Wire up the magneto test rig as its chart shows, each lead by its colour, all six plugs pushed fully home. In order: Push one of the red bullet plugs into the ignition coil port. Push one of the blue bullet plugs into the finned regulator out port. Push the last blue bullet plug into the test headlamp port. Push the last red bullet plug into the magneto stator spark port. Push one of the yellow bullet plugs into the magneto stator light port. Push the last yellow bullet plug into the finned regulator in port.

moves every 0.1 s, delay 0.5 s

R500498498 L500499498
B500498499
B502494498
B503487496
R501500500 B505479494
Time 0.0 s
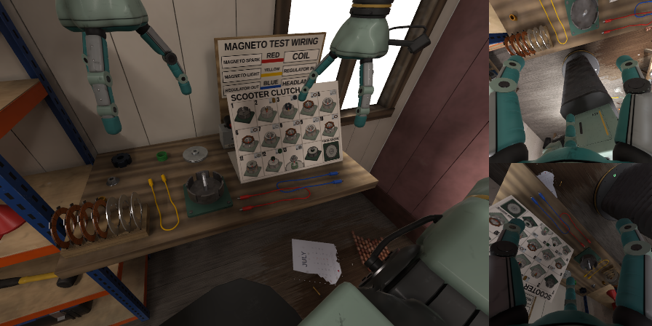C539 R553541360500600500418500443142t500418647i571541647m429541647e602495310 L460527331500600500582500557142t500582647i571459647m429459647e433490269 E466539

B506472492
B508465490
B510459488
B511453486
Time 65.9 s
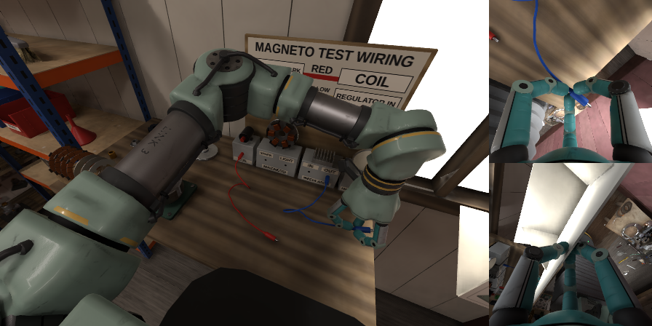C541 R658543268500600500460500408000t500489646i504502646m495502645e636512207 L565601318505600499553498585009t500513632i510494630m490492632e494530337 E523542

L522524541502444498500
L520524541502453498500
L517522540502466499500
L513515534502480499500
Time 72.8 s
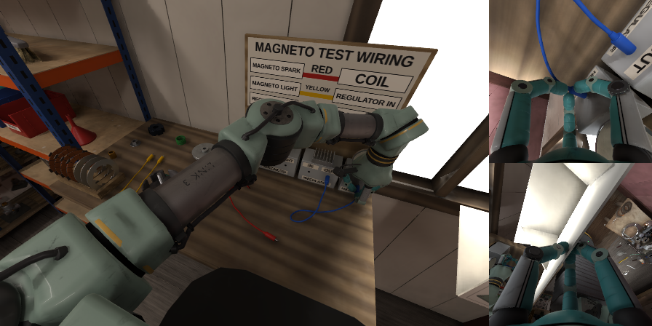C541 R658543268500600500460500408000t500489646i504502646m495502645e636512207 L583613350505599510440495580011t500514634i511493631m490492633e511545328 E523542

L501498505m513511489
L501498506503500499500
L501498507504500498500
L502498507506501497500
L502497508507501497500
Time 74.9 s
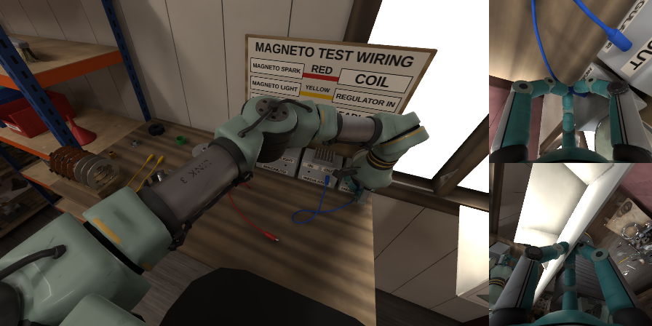C541 R658543268500600500460499408000t500489646i504502646m495502645e636512208 L584613352508598519440490579011t500515634i510493630m491491632e509544330 E523542

L464464480500502500500i498501500
L451466477499511501500
L442470476497522502500t500499500i496502499m501501500
L437477478496535503500t500498499i498501498m502502499
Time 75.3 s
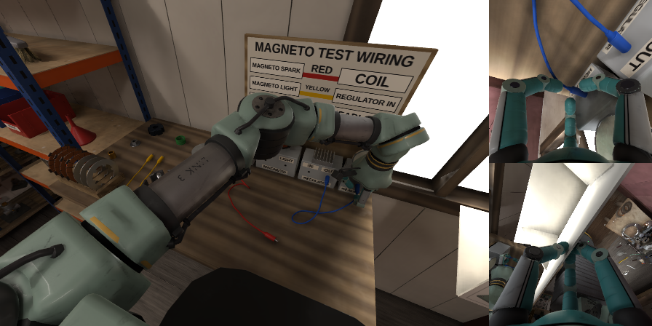C541 R657543268500600500460500408000t500489646i504502646m495502645e636512207 L583611350508598519440489579031t500523632i521488633m480488632e507542331 E523542

L435481479495545504500t500496498i495503497m506503497
L434484480495553505500t500500499i498501499m502501499
L435486480495558506500t500497499i494503498m505502498
L435487480496560507500t500501501i501500501m499500501
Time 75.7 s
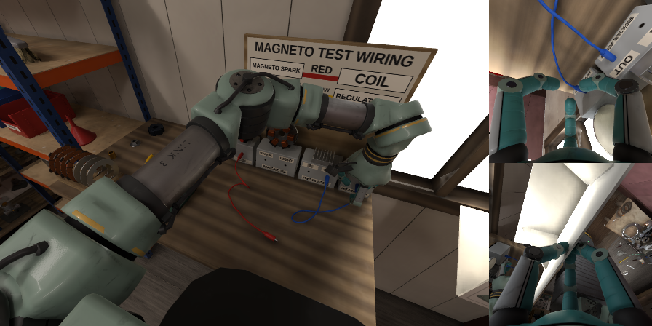C541 R657543268500600500460500408000t500489646i504502646m495502645e635512207 L572601344509598519444489582031t500523633i521488633m480488633e493532337 E523542

L436488480498561508500t500497499i496502498m504502498
L435491480499560508500t500500501i501500502m498499502
L436497480500558507500t500498499i497502499m503501499
L440509481501552507500t500501501i502499502m498499502
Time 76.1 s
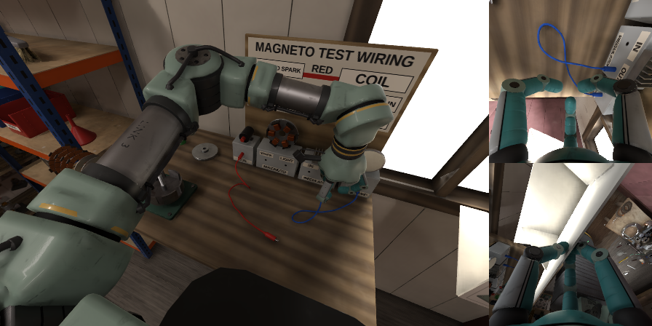C541 R658543268500600500460500408000t500489646i504502646m495502645e636512207 L552595337512599509490492599024t500521631i518490631m484491631e473527343 E523542

L448521483501546506500t500500501i501499501
L464529488501533504500
L479530492501521503500
L491521496500510501500
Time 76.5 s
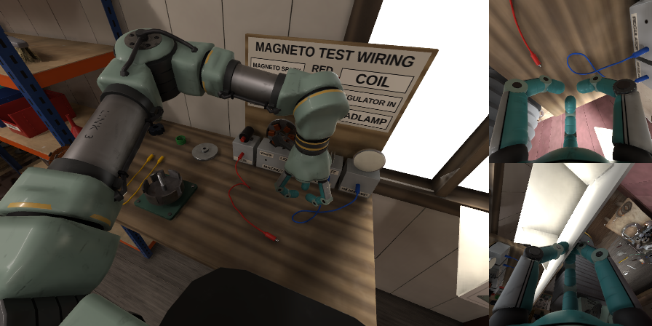C541 R658543268500600500460500408000t500489646i504502646m495502645e636512207 L531592330507600501554496584020t500519631i516491631m485491631e457522344 E523542

L496511498
L498503499500501500500
hold
hold
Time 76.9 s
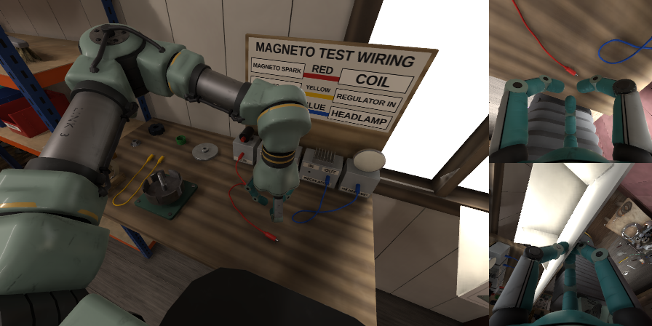C541 R658543268500600500460500408000t500489646i504502646m495502645e636512207 L516598325501600500588499548022t500519632i517490632m484491632e449524345 E523542

hold
L499508499
L499519498
L499531497500499500500
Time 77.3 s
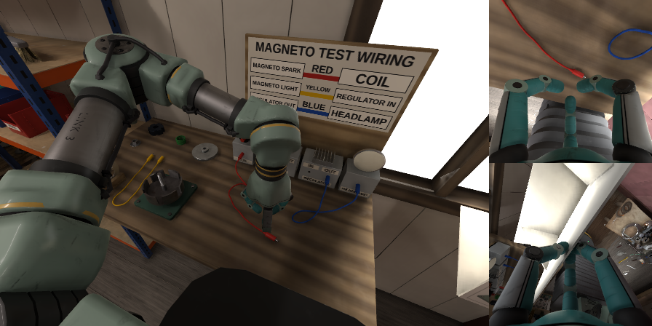C541 R658543268500600500460499408000t500489646i504502646m495502645e636512207 L514603325500600500590500543022t500519632i517490632m484491632e449525345 E523542

L499537497
L499538497
L499536497
L499529498
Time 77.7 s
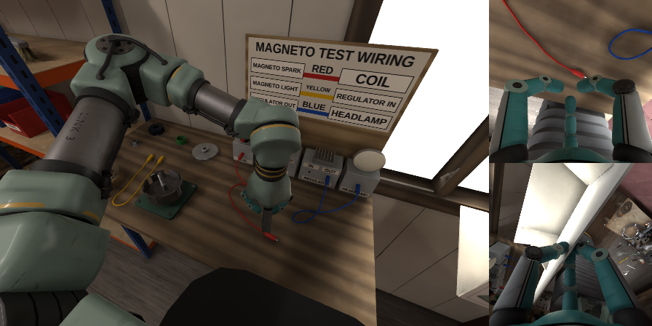C541 R658543268500600500460500408000t500489646i504502646m495502645e636512207 L515605325500600500590500543022t500519632i517490632m484491632e450527346 E523542

L499521499
L499512499
hold
L499501499
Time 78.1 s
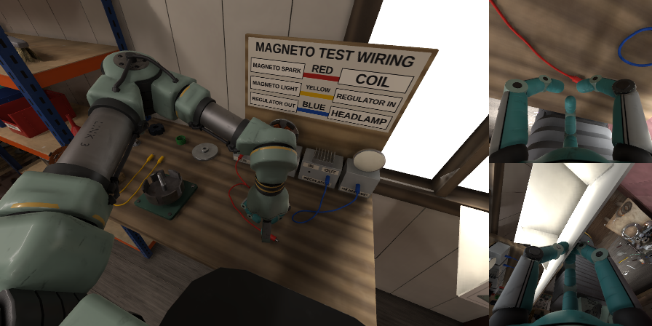C541 R658543268500600500460500408000t500489646i504502646m495502645e636512207 L515616324500600500590500544022t500519632i517490632m484491632e452535347 E523542

Li500500501
Lt500496500i497502501m503502500
Lt500495500m504502500
Li496502501m504502500
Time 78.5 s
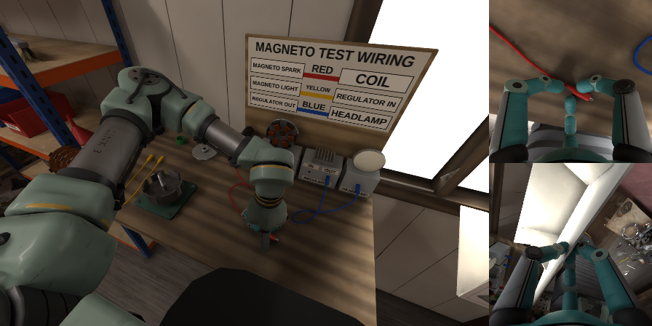C541 R658543268500600500460500408000t500489646i504502646m495502645e636512207 L515623324500600500590500544022t500519632i517490632m484491632e453539348 E523542

Lt500496500i501499500m504502500
Lt500501500m504502500
Lt500501500i499500500m500501500
Lt500498499i496503499m503502498
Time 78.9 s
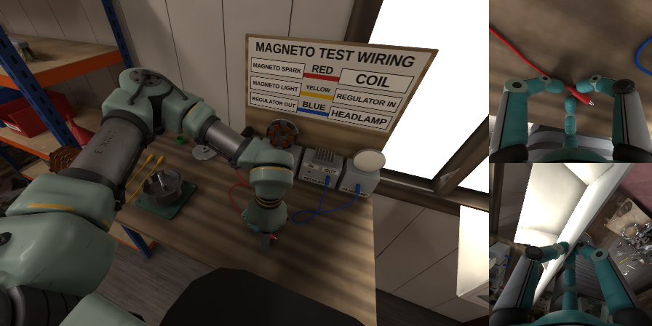C541 R658543268500600500460500408000t500489646i504502646m495502645e636512207 L515623324500600500590500544018t500516632i516491632m486492632e453539348 E523542

Lt500496498i494504498m504503497
hold
L499497499
L499492500
